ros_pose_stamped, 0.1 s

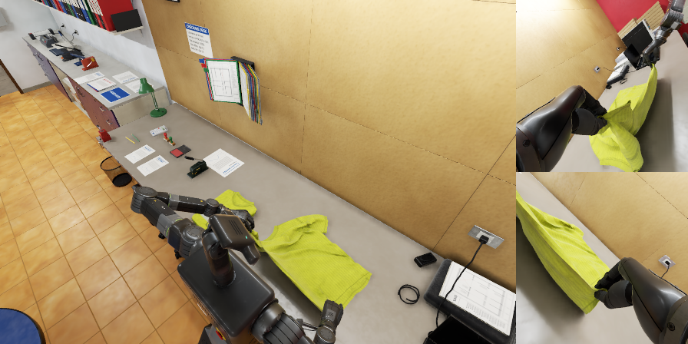R 302 -220 130, 34 11 -93, 89 30 36, 0, tips 16 40 124, 21 51 126, 5 47 126, -12 46 122, -28 88 110. L 302 256 258, 29 -42 -86, -48 71 -51, 0, tips 11 -43 124, 21 -49 125, 3 -51 126, -12 -47 122, -27 -49 109. Base. Camera -173 -370 1359, 49 55 -68, 71 -70 -6
right_pose: {position: {x: 0.3020, y: -0.2196, z: 0.1298}, orientation: {x: 0.574, y: 0.798, z: 0.148, w: 0.106}}
right_gripper: {position: 0.0000}
right_thumb: {thumb_x: 0.0156, thumb_y: 0.0399, thumb_z: 0.1244}
right_index: {index_x: 0.0214, index_y: 0.0509, index_z: 0.1258}
right_middle: {middle_x: 0.0046, middle_y: 0.0474, middle_z: 0.1257}
right_ring: {ring_x: -0.0124, ring_y: 0.0464, ring_z: 0.1218}
right_little: {little_x: -0.0279, little_y: 0.0877, little_z: 0.1097}
left_pose: {position: {x: 0.3018, y: 0.2562, z: 0.2577}, orientation: {x: -0.280, y: 0.922, z: -0.254, w: 0.079}}
left_gripper: {position: 0.0000}
left_thumb: {thumb_x: 0.0113, thumb_y: -0.0430, thumb_z: 0.1236}
left_index: {index_x: 0.0214, index_y: -0.0491, index_z: 0.1253}
left_middle: {middle_x: 0.0027, middle_y: -0.0514, middle_z: 0.1263}
left_ring: {ring_x: -0.0123, ring_y: -0.0471, ring_z: 0.1218}
left_little: {little_x: -0.0270, little_y: -0.0492, little_z: 0.1094}
base: {forward: 0.0000, left: 0.0000, turn_left: 0.000}

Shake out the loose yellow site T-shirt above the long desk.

right_pose: {position: {x: 0.2877, y: -0.2185, z: 0.1143}, orientation: {x: 0.568, y: 0.804, z: 0.143, w: 0.099}}
right_thumb: {thumb_x: 0.0205, thumb_y: 0.0790, thumb_z: 0.1017}
right_index: {index_x: 0.0184, index_y: 0.0255, index_z: 0.1127}
right_middle: {middle_x: 0.0052, middle_y: 0.0359, middle_z: 0.1187}
right_ring: {ring_x: -0.0124, ring_y: 0.0466, ring_z: 0.1219}
right_little: {little_x: -0.0277, little_y: 0.0887, little_z: 0.1097}
left_pose: {position: {x: 0.2890, y: 0.2538, z: 0.2441}, orientation: {x: -0.251, y: 0.933, z: -0.250, w: 0.067}}
left_thumb: {thumb_x: 0.0208, thumb_y: -0.0814, thumb_z: 0.1007}
left_index: {index_x: 0.0183, index_y: -0.0259, index_z: 0.1131}
left_middle: {middle_x: 0.0052, middle_y: -0.0373, middle_z: 0.1187}
left_ring: {ring_x: -0.0123, ring_y: -0.0473, ring_z: 0.1218}
base: {forward: 0.0001, left: -0.0001, turn_left: 0.000}
